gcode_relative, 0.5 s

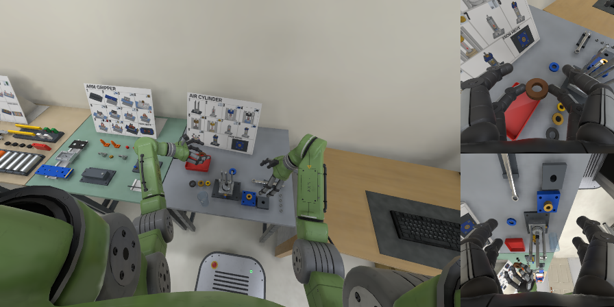R 457 -91 179, 0 41 -91, -100 0 0, 119, tips 18 -68 146, 18 68 147, -18 68 147, -18 -68 147. L 561 211 166, 43 -69 -58, -84 -54 2, 74, tips 18 45 147, 18 -45 146, -18 -25 147, -18 25 147. Base. Camera 106 11 824, 58 8 -81, 14 -99 0

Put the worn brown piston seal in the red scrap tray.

T2 G91 G1 X34.3 Y29.0 Z-47.4 A5.3 B2.8 C11.5 S73.9
